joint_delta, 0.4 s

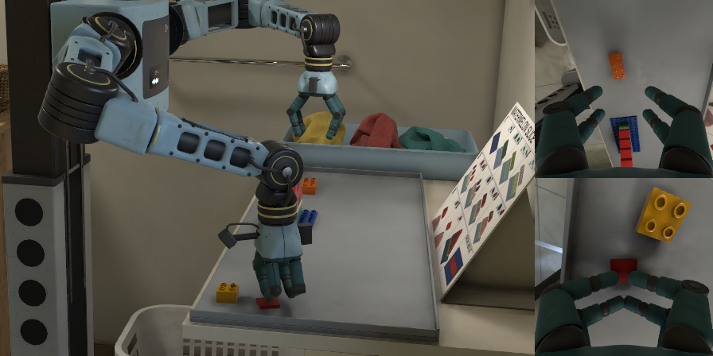R joints 55 80 -77 108 77 -69 -82, 412 -385 13, 5 2 -100, -36 93 0, 9, tips 19 -12 109, 19 12 109, -19 6 111, -19 -7 111. L joints 106 66 -106 120 -86 85 44, 411 248 156, 0 0 -100, 99 -17 0, 55, tips 19 35 131, 19 -36 131, -19 -35 131, -19 36 131. Torso joints 682. Base. Camera 552 -1675 559, -12 96 -26, 99 13 3

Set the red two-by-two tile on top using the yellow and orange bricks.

R508525510531512484513532t500484503i500517504m500522502r500478502 L500500500501500500500501t500500500i500500500m500500499r500500500 B500500500
